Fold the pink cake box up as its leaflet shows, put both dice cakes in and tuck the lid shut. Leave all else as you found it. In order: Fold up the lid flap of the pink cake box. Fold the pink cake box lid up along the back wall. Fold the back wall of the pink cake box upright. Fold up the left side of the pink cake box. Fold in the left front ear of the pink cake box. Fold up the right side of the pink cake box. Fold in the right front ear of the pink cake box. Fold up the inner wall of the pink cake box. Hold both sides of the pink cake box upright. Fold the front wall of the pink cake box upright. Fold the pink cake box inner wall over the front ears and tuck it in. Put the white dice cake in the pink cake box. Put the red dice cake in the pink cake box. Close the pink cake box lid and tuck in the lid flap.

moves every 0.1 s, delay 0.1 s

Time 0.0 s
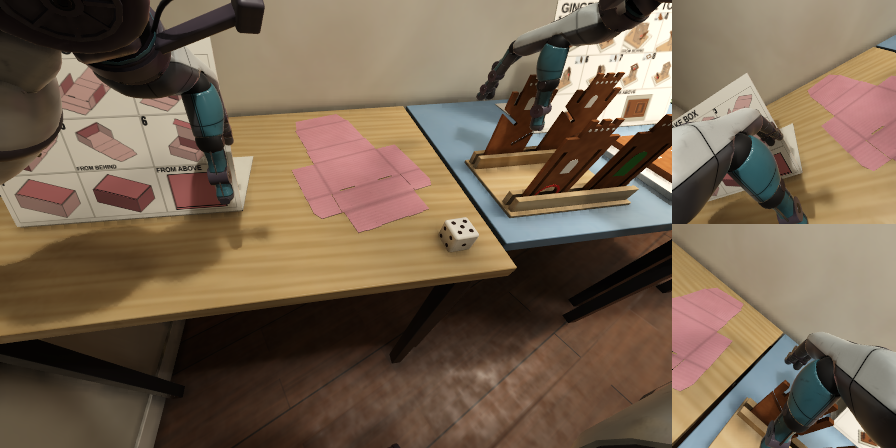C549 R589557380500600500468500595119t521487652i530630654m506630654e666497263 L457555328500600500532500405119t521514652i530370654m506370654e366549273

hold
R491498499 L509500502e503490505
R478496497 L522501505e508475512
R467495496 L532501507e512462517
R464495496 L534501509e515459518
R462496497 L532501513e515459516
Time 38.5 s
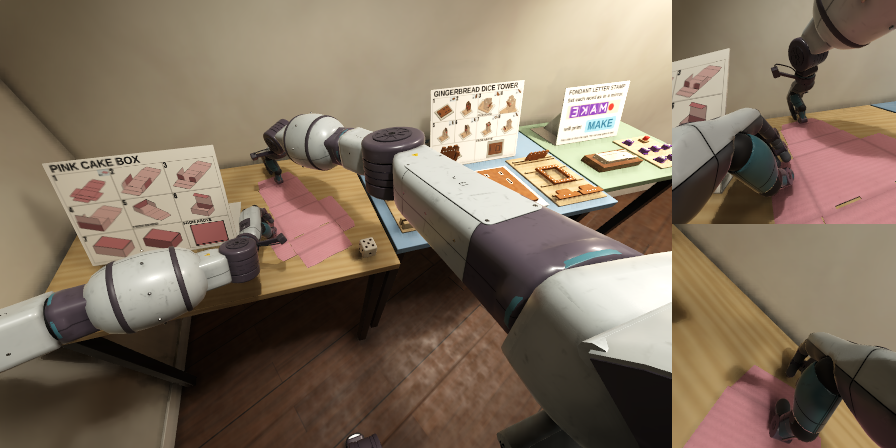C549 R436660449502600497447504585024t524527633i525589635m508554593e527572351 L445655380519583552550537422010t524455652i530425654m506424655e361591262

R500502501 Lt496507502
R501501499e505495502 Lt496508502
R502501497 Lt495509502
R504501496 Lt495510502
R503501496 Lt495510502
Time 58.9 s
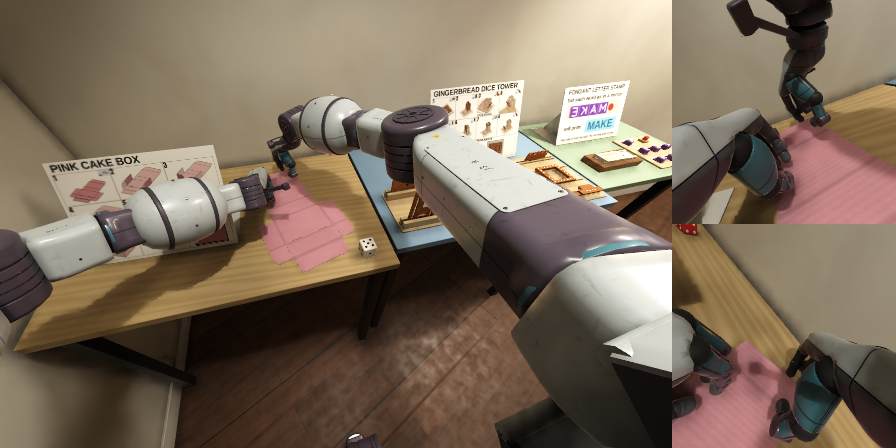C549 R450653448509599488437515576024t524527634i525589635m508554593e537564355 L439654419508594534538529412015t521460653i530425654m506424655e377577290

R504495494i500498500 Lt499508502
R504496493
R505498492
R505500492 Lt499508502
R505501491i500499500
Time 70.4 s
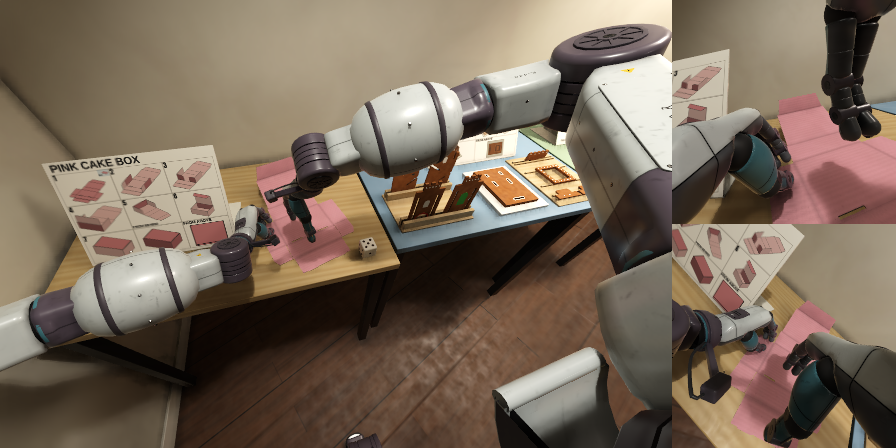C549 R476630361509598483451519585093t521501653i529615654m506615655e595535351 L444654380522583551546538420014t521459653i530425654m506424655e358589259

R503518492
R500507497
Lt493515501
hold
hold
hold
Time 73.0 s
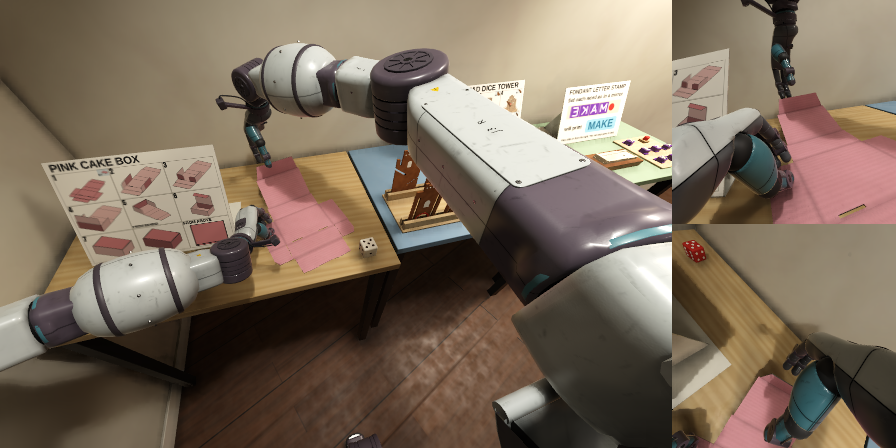C549 R438623427519592466454539580093t521501653i529615654m506615655e529544356 L444654379522583551546537419014t522459653i530425654m506424655e358589259

R505543493e492523497
R508534486499500499500e515512503
R512519481501500499500
R514511478
R512498481 Lt493513502
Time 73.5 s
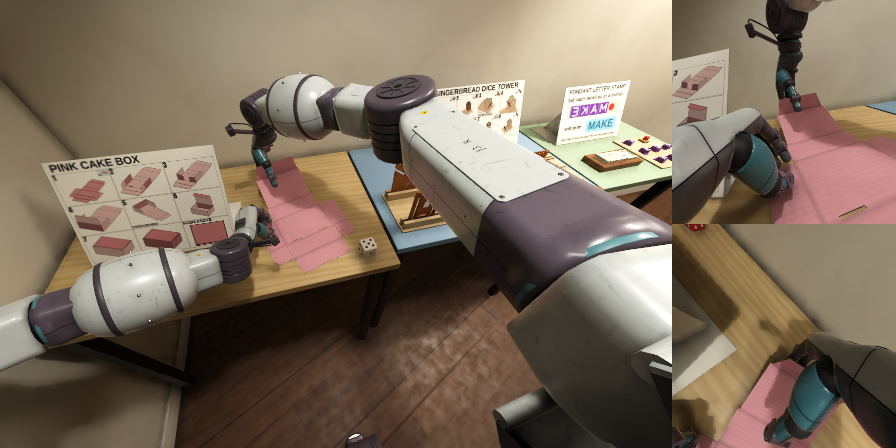C549 R441642422522590462455544578093t521501653i529615654m506615655e528552355 L444654380522583551546537419014t522459653i530425654m506424655e358589259

R509489485
R507483485500500501500
R508479484501500501500
R512477481502500501500e532478503
R514477477502500502500e534476502
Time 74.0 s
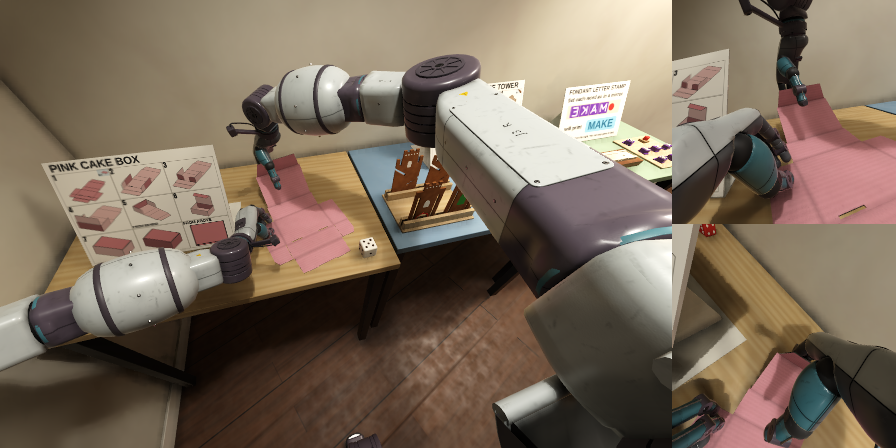C549 R445635414521591464455542579093t521501653i529615654m506615655e543546358 L444654380522583551546537419014t522459653i530425654m506424655e358589259

R515477473502500502500
R517479470502500502500
R519484466504500503500
R520489464506500504500e544483496
R522495462507500504500e543486494
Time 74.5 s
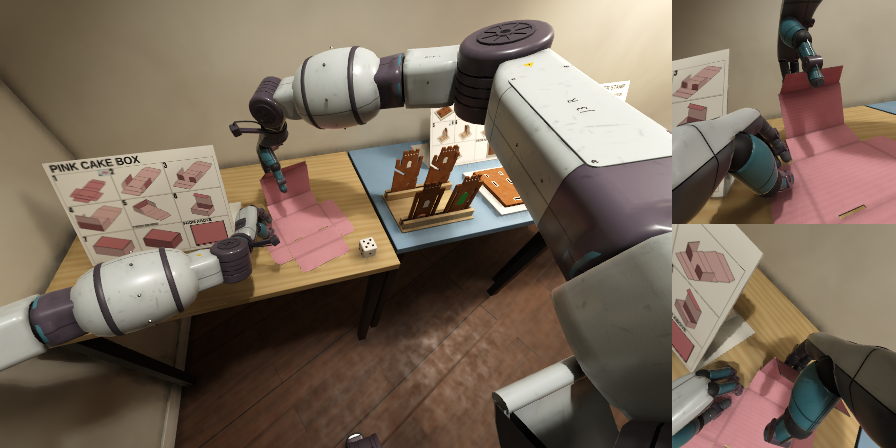C549 R453625400517594470453535581093t521501653i529615654m506615655e562536358 L444654380522583551546537419014t521459653i530425654m506424655e358589259

R522499461508500505500e541491493
R521504462508500505500e539498492
R520509466507500504500e532503493
R513508479504500502500e519503496
hold
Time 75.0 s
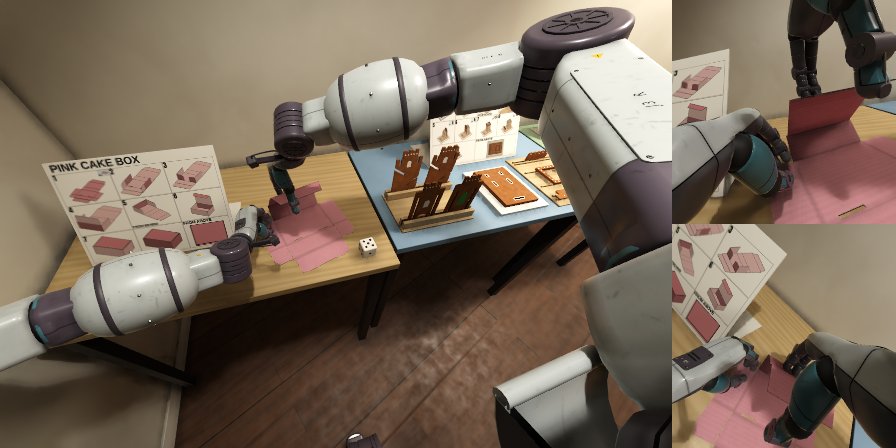C549 R465625380508599486451516586093t521501653i529615654m506615655e582532355 L444654380522583551546537419014t521459653i530425654m506424655e358589259

R499501501499500500500m499500499
R498501502
hold
Ri501500500
hold
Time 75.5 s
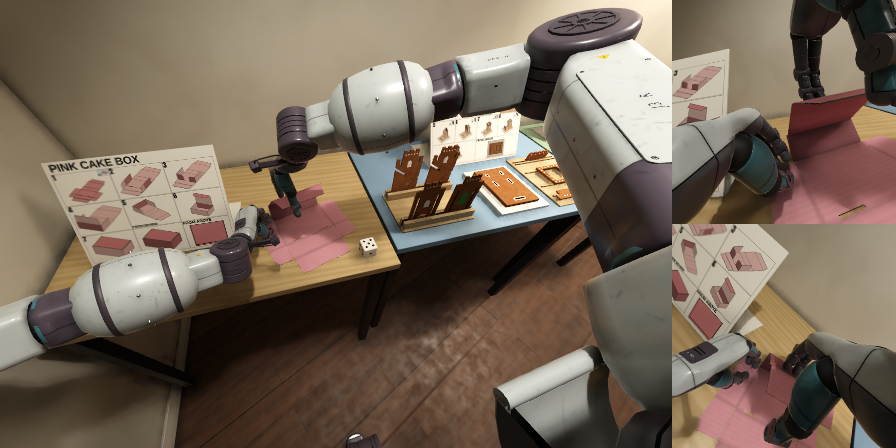C549 R465625379508599486451516586093t521501653i529615654m505615654e585532354 L444654379522583551546537419014t521459653i530425654m506424655e358589259

R501503497500500500500
R508508487501500501500
R514514476503500502500m501500501
R517519472505500503500e520512494
R516522473505500503500
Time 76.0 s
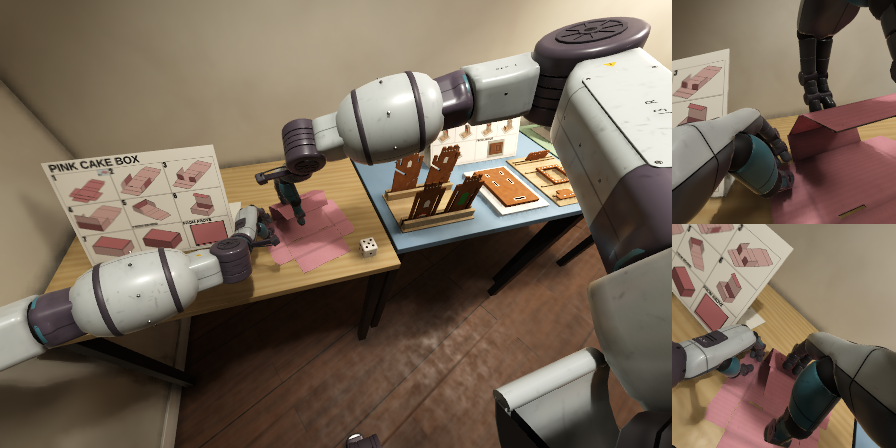C549 R469628373506599489451513586094t521501653i530615654m506616654e588534353 L444654379522583551546537419014t522459653i530425654m506424655e358589259

R513524477505500502500m500499500
R509523481504500502500
R504514489m500499500
hold
hold
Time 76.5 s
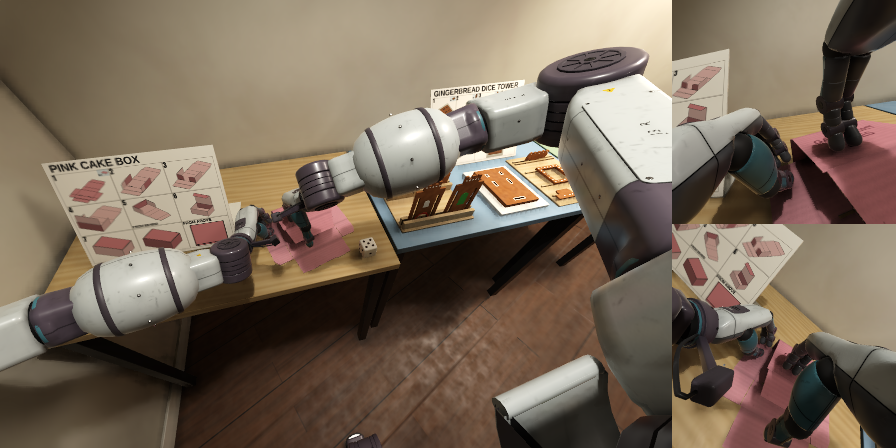C549 R474637364502600496450504587094t521501653i530615654m506615654e595542351 L444654380522583551546537419014t521459653i530425654m506424655e358589259

hold
Lt494514502
hold
hold
R500502501
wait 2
Rm499500500
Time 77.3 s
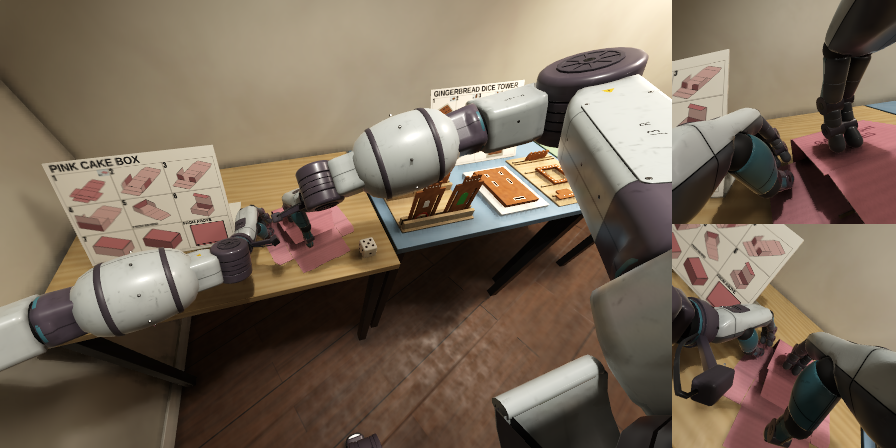C549 R474638364502600496450505587093t521501653i530615654m506615655e595542351 L444654380522583551546537419014t521459653i530425654m506424655e358589259

R499501501
R498501503499500499500
R496500508497500498500
R495499511495500497500e490491504
R496500509e492492503
Rm501500500
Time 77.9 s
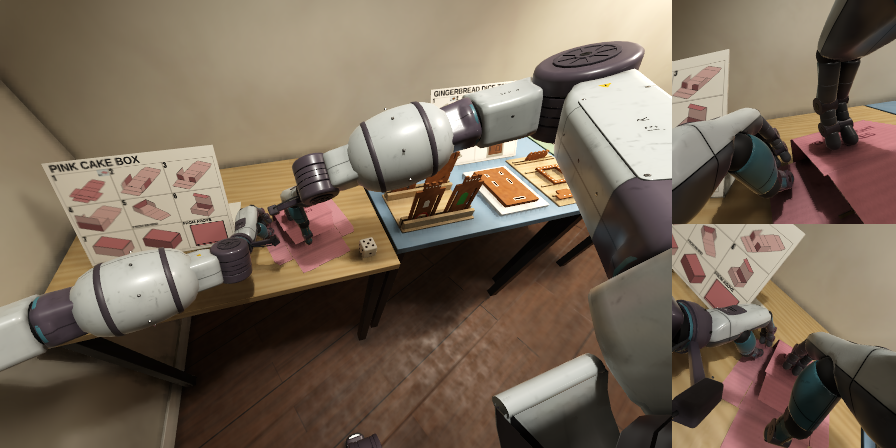C549 R473637366505600491451510586093t521501653i530615654m505615655e593541352 L444654379522583551546537419014t521459653i530425654m506424655e358589259

hold
Rm501501500
hold
R499501501
R492498515495500497500
R482493536488500493500
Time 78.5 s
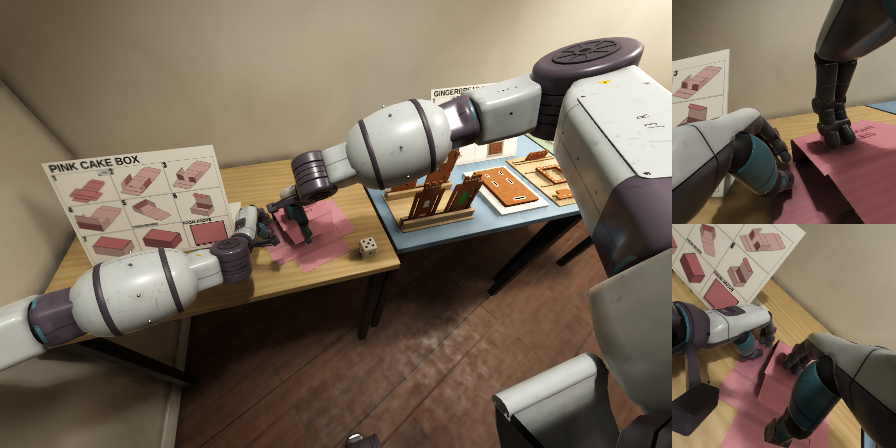C549 R473637367505599491451510586093t521501653i530615654m506615654e592540352 L444654380522583551546537419014t522459653i530425654m506424655e358589259

R474490551485500492500e456484512
R470492554485500492500e450491511
R472498549488500494500m499500500e451501509
R474502544490500495500e452509507
R480510536492500495500e457514506
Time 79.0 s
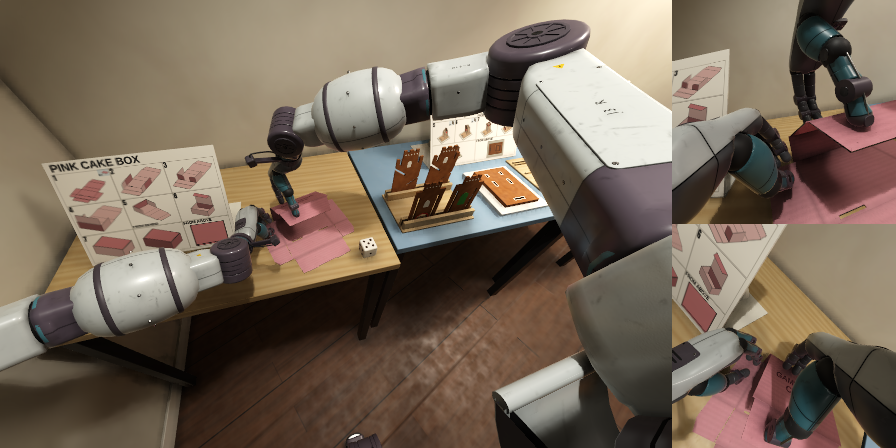C549 R462634387517594470453535581094t521501653i530615654m506615654e572536357 L444654380522583551546537419014t522459653i530425654m506424655e358589259

R484515528493500495500e462517504 Lt494514501
R492519516493500496500t500501501e472516502 Lt494514501
R497517506494500497500
R504512493497500498500
R510508482500500499500
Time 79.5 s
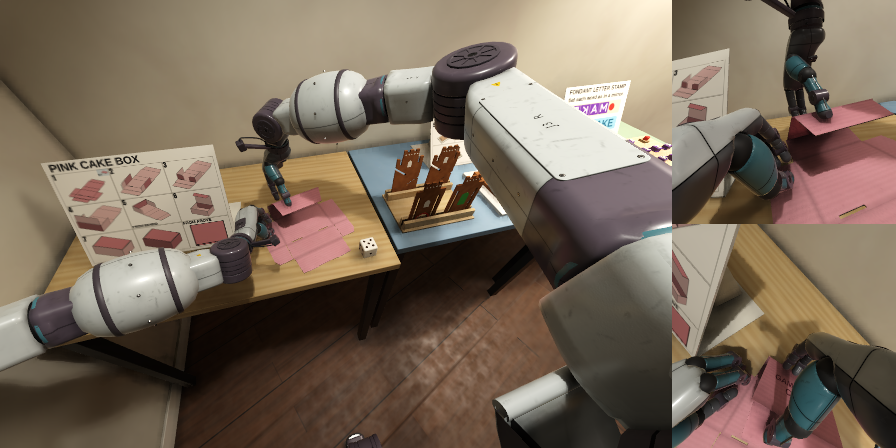C549 R455640398525586456456550575096t521499653i530615654m505615654e555543358 L444654379522583551546537419015t522460652i530425654m506424655e358589259

R510503482m501498500 Lt494513502
R506502490501500501500 Lt494512502
Rm501499500
Ri499500500
hold
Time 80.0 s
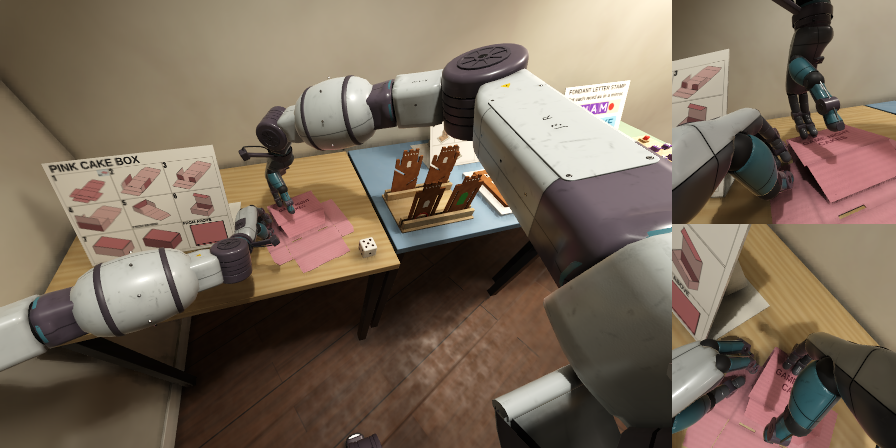C549 R458641392524587457456549575094t521501654i530615654m506615654e559543358 L444654380522583551546538419014t521459652i530425654m506424655e358589259

Lt494512503
R500500501
R498491504
R495483509
R490483517e486491500
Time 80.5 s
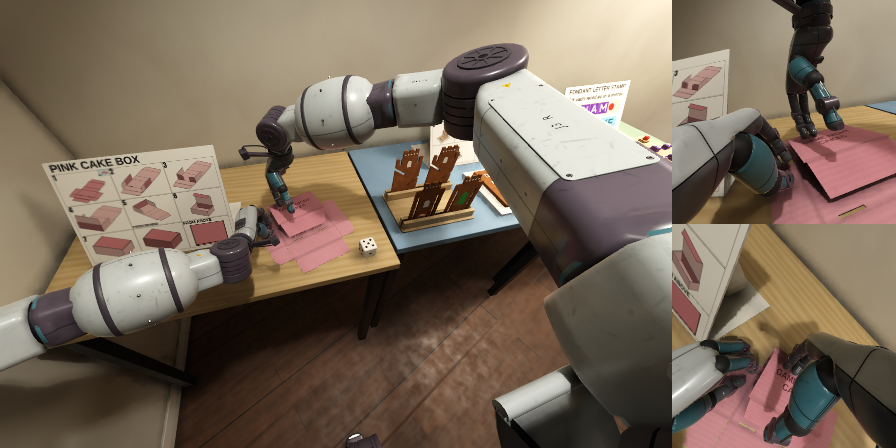C549 R458640392524587457456549575093t521501654i530615654m506615654e559543358 L444654379522583551546537419013t522458653i530425654m506424655e358589259

R487493523
R485507526
R487521524
R492531515t500500499
R498532504
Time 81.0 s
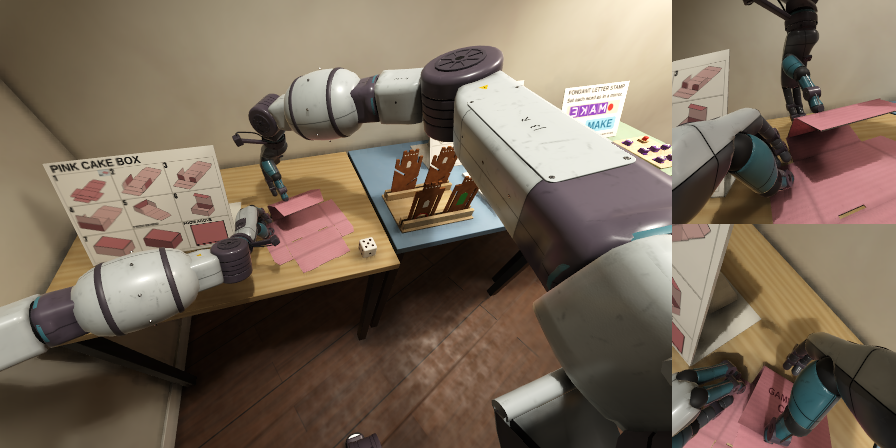C549 R452639403525587456456550575094t521501654i529615654m506615654e549545359 L444654380522583551546537419013t522458653i530425654m506424655e358589260

R504523492e504507500 Lt494513501
R509510485e514496501
R510496484
R509491485502501501500 Lt495513502
R508489486503501502500
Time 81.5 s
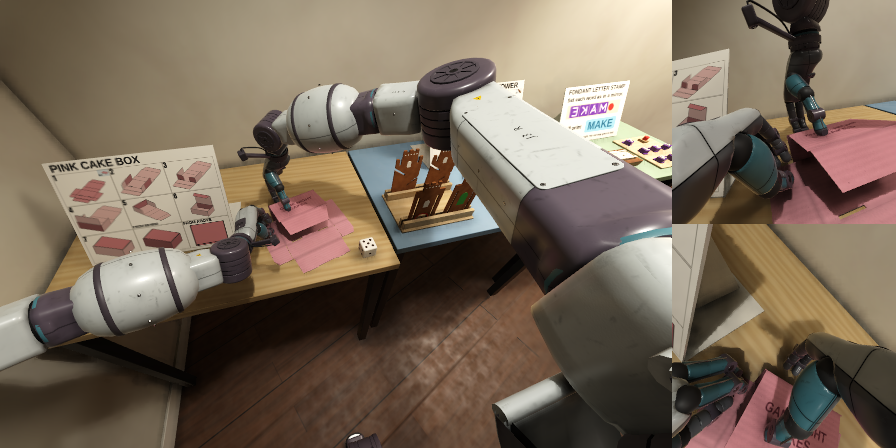C549 R454647399525587457456549575093t521501653i529615654m506615654e551547358 L444654380522583551546537419014t521459653i530425654m506424655e358589259

R508489486503500502500
R508493486503500502500
R508495487503500502500
R505498492502500501500
Rm499500500
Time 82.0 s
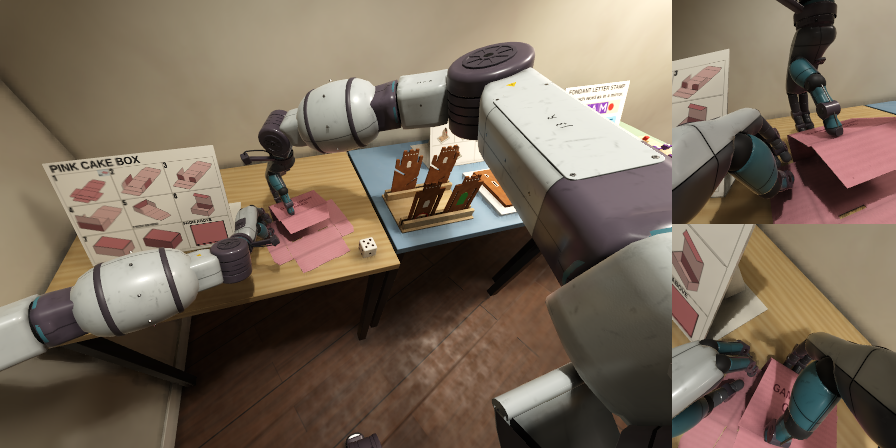C549 R458642393521590462455543578094t521501653i529615654m506615654e562542358 L444654380522583551546537419014t522459653i530425654m506424655e358589259

hold
hold
R500501500500500500500
R501501498501500501500
R502501496e505496500
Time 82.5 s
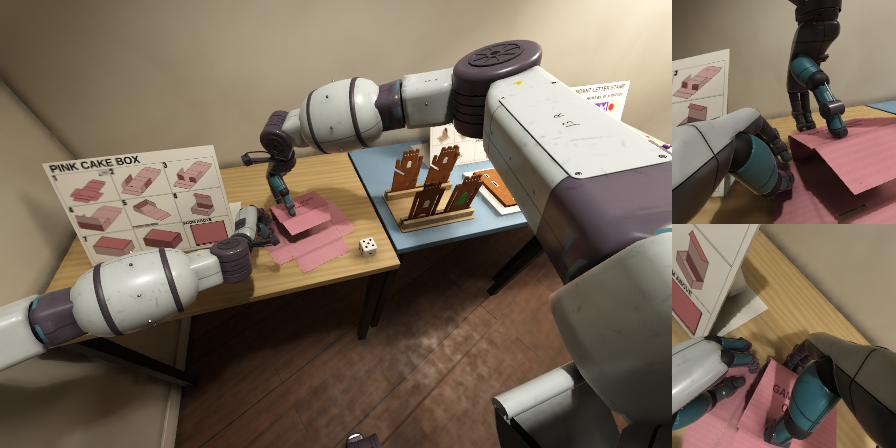C549 R459642391521591463455542579094t521501653i529615654m505615654e563542358 L444654380522583551546537419014t522459653i530425654m506424655e358589259

R503502495501500501500m501500500e505495500
R503502495
R503501496501500500500i501500500
R503501496501500500500
R503501496501500501500
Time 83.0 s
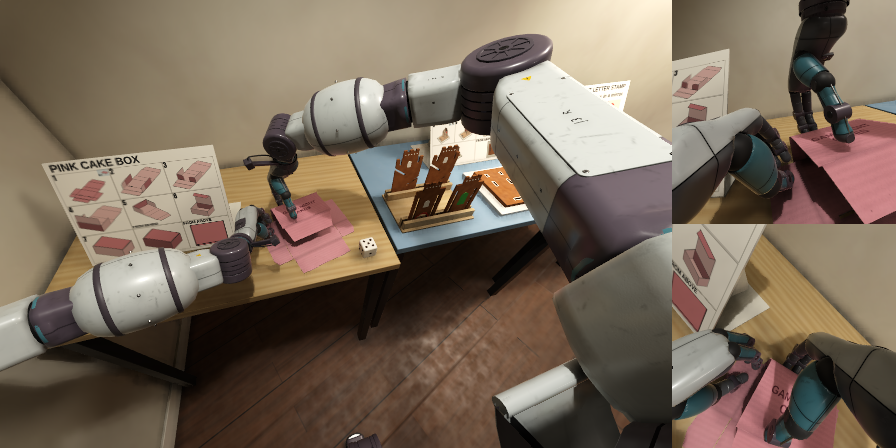C549 R460642389520592465454540580094t521501653i530615654m506616654e566540358 L444654380522583551546537419014t522459653i530425654m506424655e358589259

R503501496501500501500m500499501
R503501495501500501500i500499501
R503502495
R503503495501500500500m499499500
R502504495501500500500
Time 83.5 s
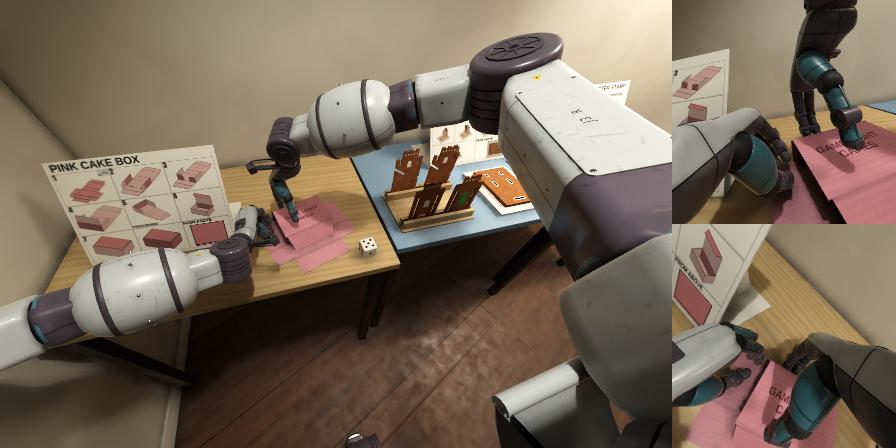C549 R462642386518593467454537580094t521501653i530616655m506616655e569540358 L444654380522583551546537419014t522459653i530425654m506424655e358589259

R502503496501500501500
R501502498
Ri499499500
Rm500499499
Ri500499499
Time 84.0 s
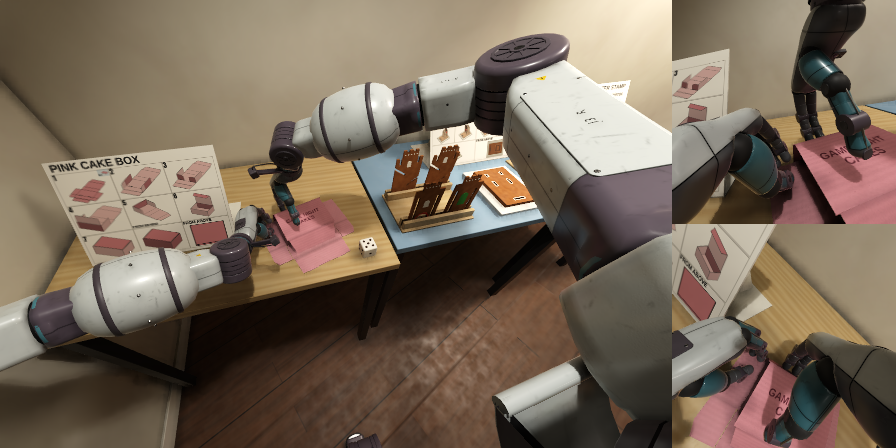C549 R463643384517593469453535581094t521501653i530615655m505616655e571540357 L444654379522583551546537419014t522459653i530425654m506424655e358589259

Ri500499499 Li500498500m500497499
Li500493500m500493499
Li499487502m500491500
Li499485502m500486504
Li499485502m500486504
Rm501499501 Li500485501m500485503
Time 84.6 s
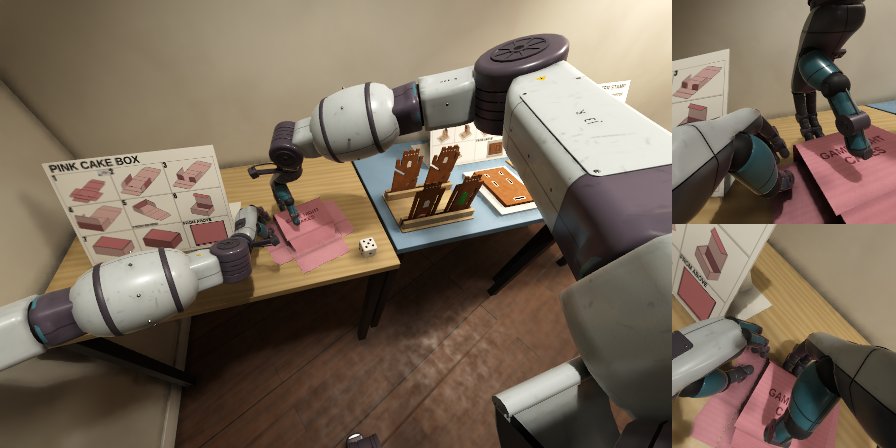C549 R463643384517593469453536581094t521501653i530615654m505615654e571540357 L444654379522583551546537419025t522459653i529413656m506415655e358589259

Ri500500501 Li500485500m500485502
Li501485499m500485501
Li501485499m500485501
Li501488499m500487499
Li500492499m500488498
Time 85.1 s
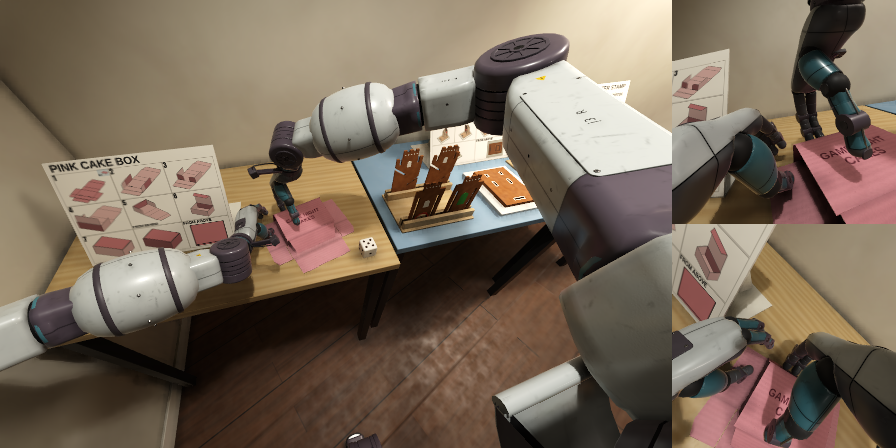C549 R462643384517593469453536581094t521501653i530615655m506615655e571540357 L444654380522583551546537419047t522459653i529392656m506393659e358589259

Li500494499m500489498
Li500495499m500488497
Ri501500499 Lm500488497
R502502501m500499499 Li500497500m500490497
R509503503499500499500
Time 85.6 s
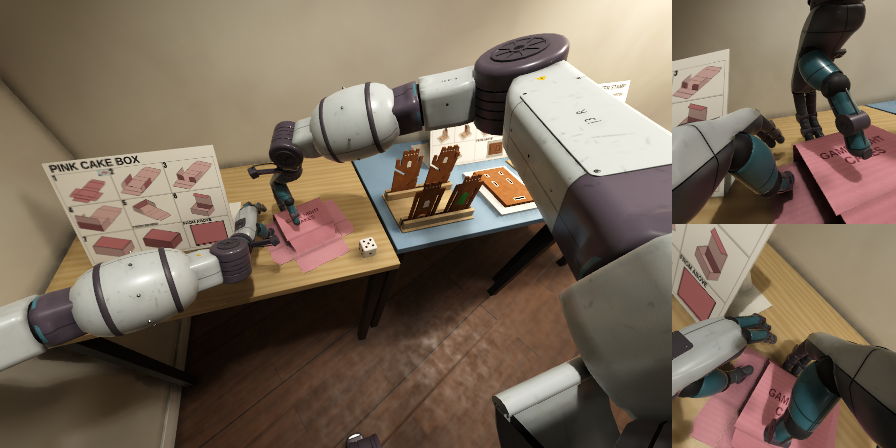C549 R463643384517593469453536581094t521501653i530615655m506615655e571540357 L444654379522583551546537419064t522460653i530378655m506372656e358589259

R517504505498500499500 L500508500500501500500i500498500m500497499
R523505507498500499500e515499497 L501508501498507500500i500496499
R524505508498500499500i499499501 L501508501496512500500i500496499
R519503507498500499500m499499501 L501508502495515500500i500496499e491481500
R513503507m499499501 L501508501495516499500e491480502
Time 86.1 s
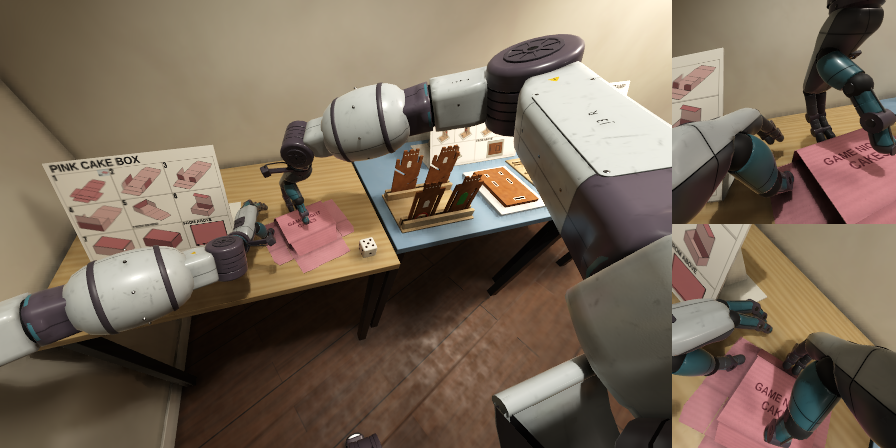C549 R470644387518593467453537580094t521501653i530616654m506616654e577540356 L444654380526584547539536415069t521459653i530373654m506366654e356586259

R504499509496500498500 L501508501495516499500i500498499e493480503
R498494515494500496500 L501508500495516499500i500498499e495480504
R492490520492500495500 L501508500495516499500i500498500e497478507
R490491523492500495500 L501508500495514499500i500501500e498479509
R489487524493500496500 L501508500497509499500i500500501e499488507
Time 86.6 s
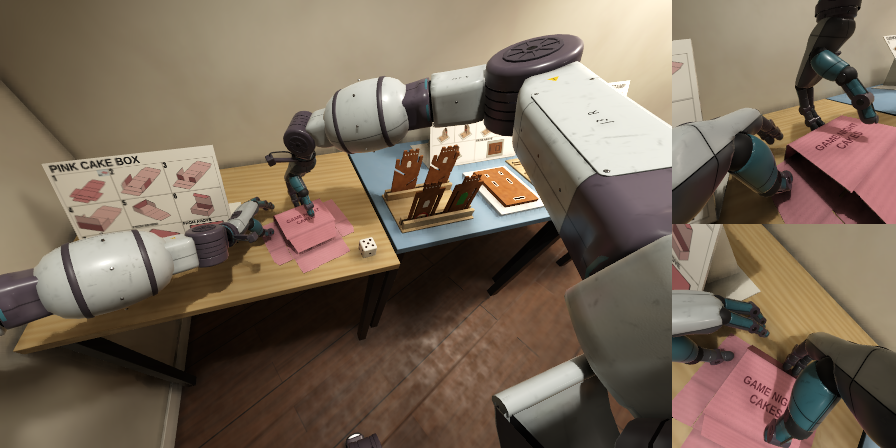C549 R473642391522590462455544578093t521501653i530615655m506615655e574540357 L445654380537587534517529406070t520458653i530370653m506366654e353574261

R491485521495500497500 Li500498499e500497502
R495489513 Li500499500
Rm500501500 Li500499500
hold
R500501500
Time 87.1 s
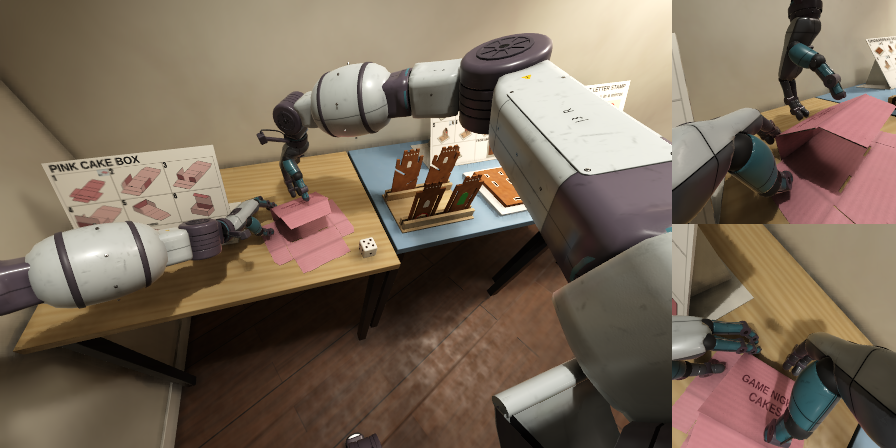C549 R470636399526585454457553573093t521501653i530615655m505615655e565540358 L446654380541587527507526404071t520458653i530368653m506366654e353570263

Li501498499
Li501496498
R500497500502500501500t500504501m500498500
R503484497508500504500t500508501i500496500m500495500 Li500501500
R500501501500500500500t500511501i500492500m500491500 L500500501500500500500i499504502
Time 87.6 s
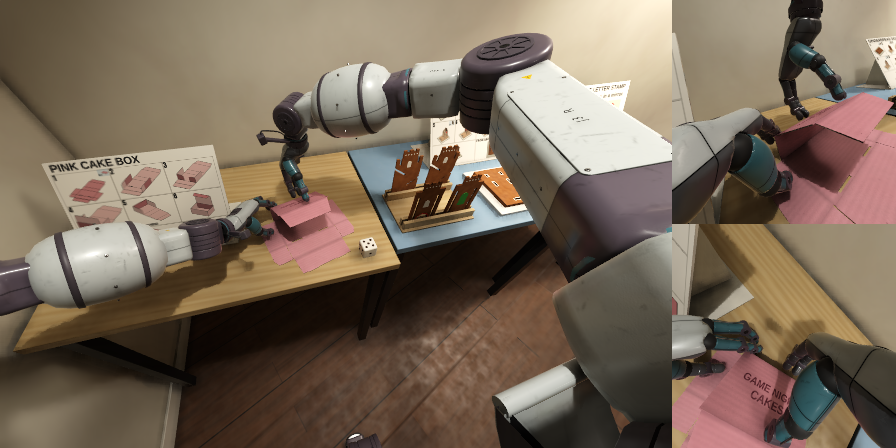C549 R470636399526585455457552574093t522501653i530615655m505615655e566539358 L446654380541587527507526404072t520458653i531365651m506366654e353570263

Rt500511500i500490500m500489500 Li499505502
Rt500509500i500490500m500489500 L500503501
Rt500508500i500490500m500494500 Li500499500
Rt500509500i500489500m500503500 Li500498499
Rt500508500i500489500
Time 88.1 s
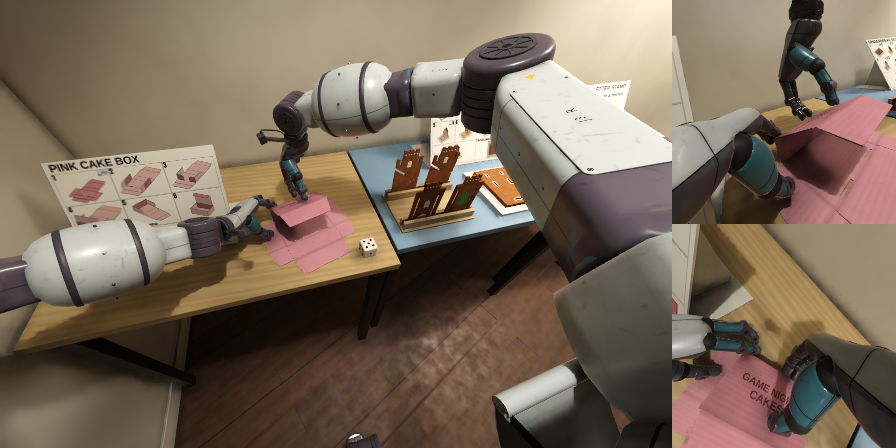C549 R470636399526585455457552574067t522515654i530603655m506602655e566540357 L446653380541587527507526404080t519468655i530370653m506366654e353569263

Rt500508500i500489500 Li500499499
Rt500509500i500494500 Li500501501
Rt500509500i500494500 Li500503501
Rt500502499i500496499m500497500 Li500503501
Ri500498500m500499500 Li500501500
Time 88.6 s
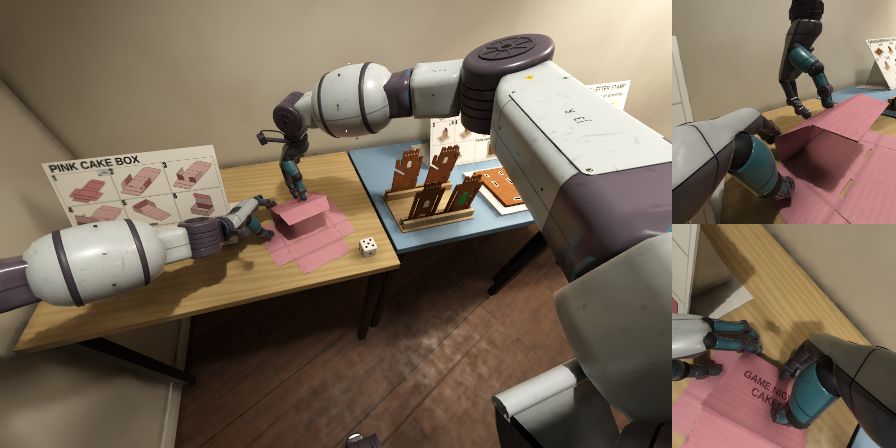C549 R470636399526585455457552574048t522529654i529588655m505606655e566540358 L446653380541587527507526404080t519468655i530368652m506366654e353569263

Rt500501500i500498500m500496500 Li500505502
Rm500494500 Li500506502
Rm500491500 Li500505502
Rt500502500m500489500 Li500502501
Rm500489500
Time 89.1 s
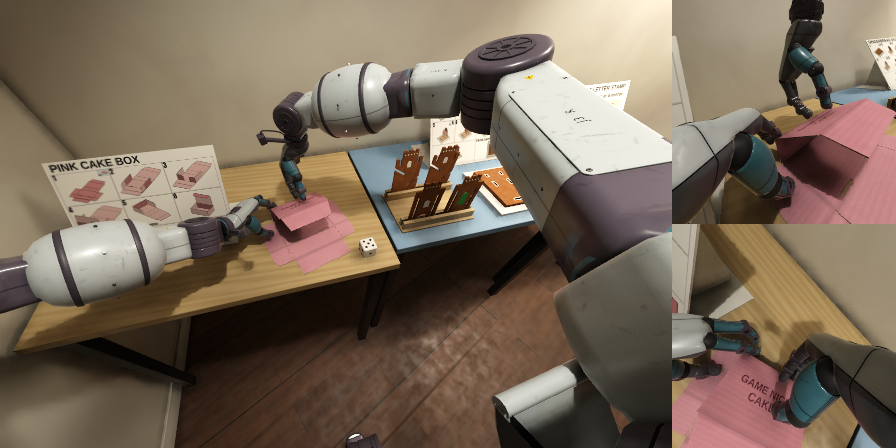C549 R470636399526585455457552574040t522531654i529584655m506599655e566540358 L446653380541587527507526404077t519468655i530374654m506366654e353569263

Rm500489500 Li500495498
Rt500507498i500495499m500499499 Li500488495
R501498499501500501500t499500500i501500500m500499500 L499506500
R503488495507500504500i500501500m500497500 L499508499i500491496
R506478491513500507500t500502500i500499500m500496500e535478494 L499510498500500501500i500496498
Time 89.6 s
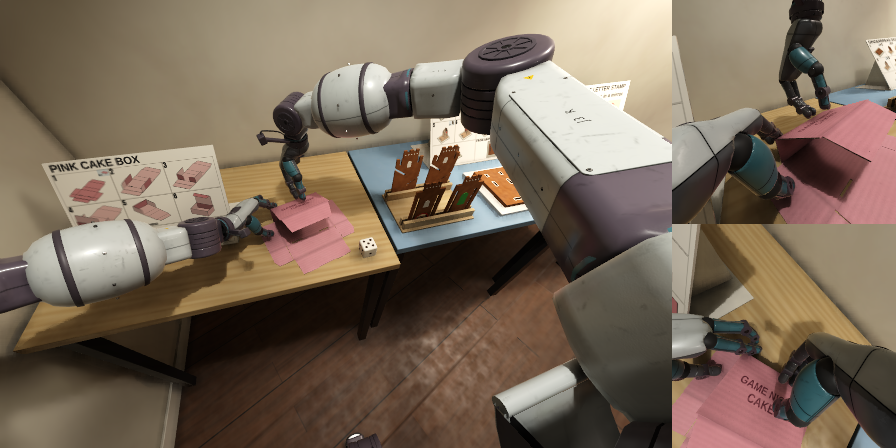C549 R470636399526586455457552574029t522535652i530581654m506589654e567540358 L446653380541587527507526404081t519468655i530368652m506366654e353569263

R500502501499500499500t500499500i500501500e497502500 L501500500500500500500i500499499
Rt500499500m500499500e481513503 Li501498499
L499502504
Li501496499
hold
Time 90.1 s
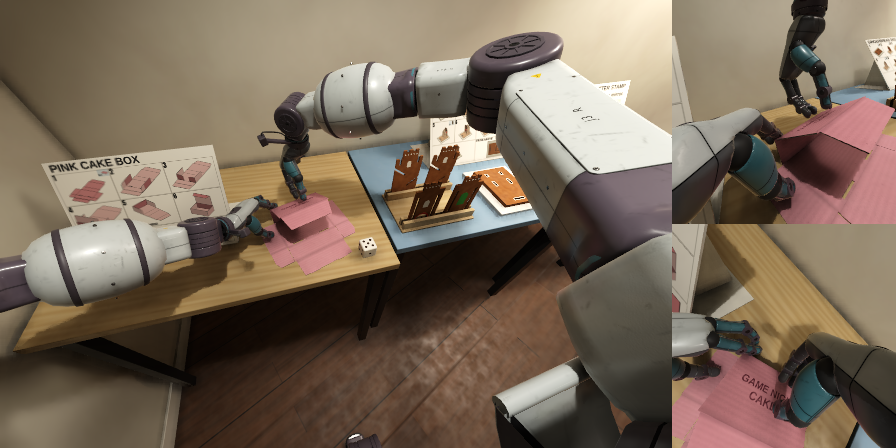C549 R470635398525587457457550575030t521533653i530583655m506585654e568539358 L446653380541587526507526404082t519470655i530369653m506366654e352568263

Li500498499
hold
hold
R502492496505500503500 L499505500
R506481490511500507500 L499508498500500501500i500501500
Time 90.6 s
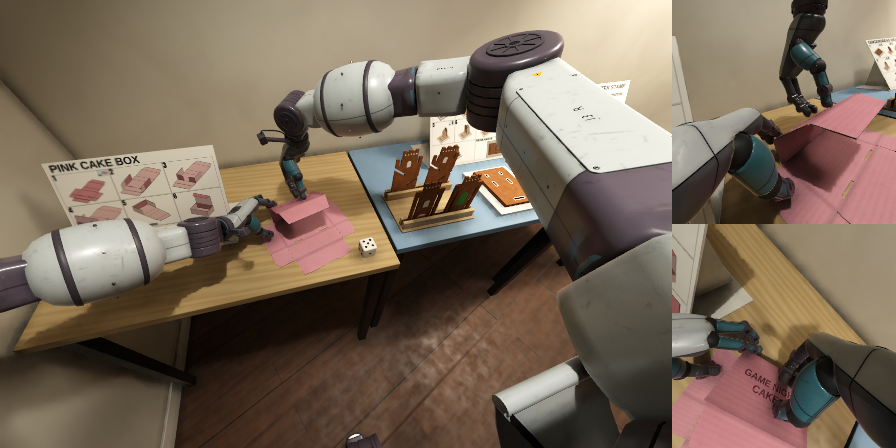C549 R470635399525587457457550575031t521532653i530584655m506584654e568539357 L446653380541587527507526404083t518470655i531367652m506366654e352568263

R509473487515500509500 L500511497
R509476486515500509500e539481490 L501513497500500501500i500501501
R509483485516500509500 Li499506502
R510490483516500509500 L500512500
R512498479516500509500 Li498506502
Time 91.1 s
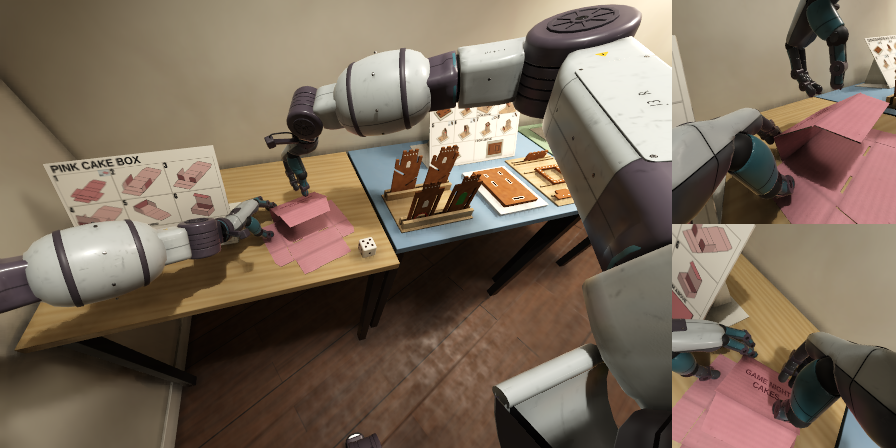C549 R472625395513596477452527583031t521532653i530584655m506584654e585531354 L445654380540588526507525404079t520465654i531366652m506366654e352569264

R513499478516500510500 Li499506502
R514501477517500510500e536514486 Li499506502
R514503477517500510500e534518486 Li500504501
R513505477517500510500 Li501498499
R514507477516500509500 Li502492498
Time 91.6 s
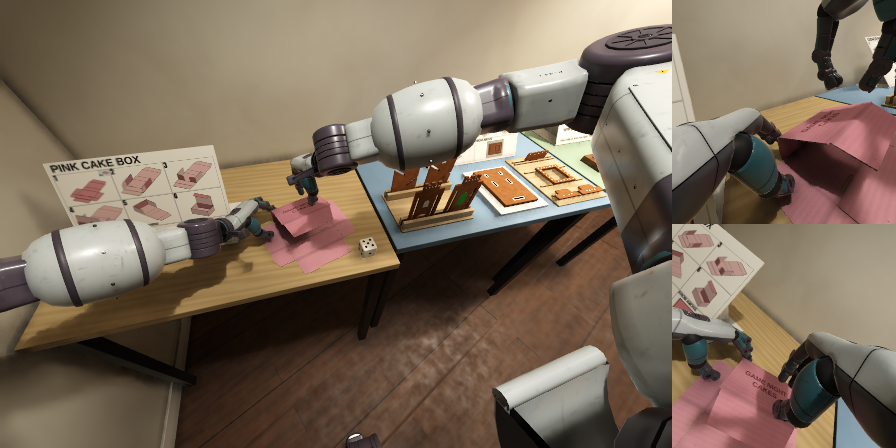C549 R479623383495599509450489586031t521532653i530584655m506584654e605536347 L445654379540588525507525403072t520464654i529377655m506366654e352568264

R514508478517500509500
R515510478517500510500e525534482
R514512478517500510500e522534483 Li500496498
R514513479517500510500e519534483 Li500497499
R513517480517500510500e515537483
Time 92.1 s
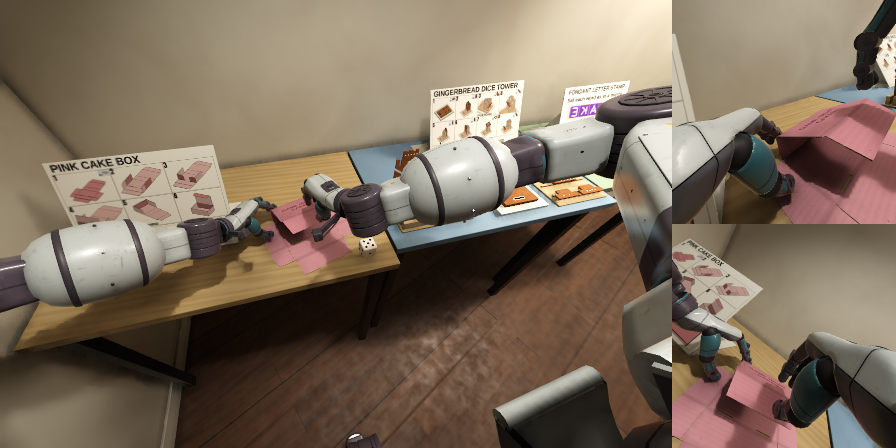C549 R485625373480592535454460579031t521532653i530584655m506584654e619551339 L445654379540588525507525403076t521464654i531369653m506366654e352568264

R512520482518501510500e511538485 Li499500500
R510526484518501510500e504539488
R508533487518500509500e497541490
R505541492517500509500e490544493
R502546497516500509500e483544496
